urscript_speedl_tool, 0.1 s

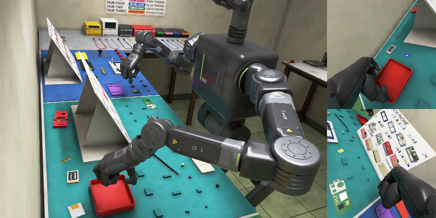R -98 525 1231, -1 100 0, -53 0 -85, 0, tips 21 44 80, 17 48 125, 6 43 75, -10 40 66, -22 39 60. L -71 563 579, 0 100 0, 100 0 -4, 30, tips 16 -16 107, 16 -77 107, 6 -43 74, -10 -41 66, -21 -39 60. Base. Camera 634, 6 47 88, 99 -12 0

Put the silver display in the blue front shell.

speedl(in_tool([0.000, 0.000, 0.000, 0.00, 0.00, 0.00]), a=5) # right
rq_move(255) # right
set_thumb([0.000, 0.000, 0.000]) # right
set_index([0.000, 0.000, 0.000]) # right
set_middle([0.000, 0.000, 0.000]) # right
set_ring([0.000, 0.000, 0.000]) # right
set_little([0.000, 0.000, 0.000]) # right
speedl(in_tool([-0.038, -0.058, 0.009, -0.01, 0.00, 0.62]), a=5) # left
rq_move(177) # left
set_thumb([0.000, 0.000, 0.000]) # left
set_index([0.000, 0.000, 0.000]) # left
set_middle([0.000, 0.000, 0.000]) # left
set_ring([0.000, 0.000, 0.000]) # left
set_little([0.000, 0.000, 0.000]) # left
set_base([0.000, 0.000, 0.00])
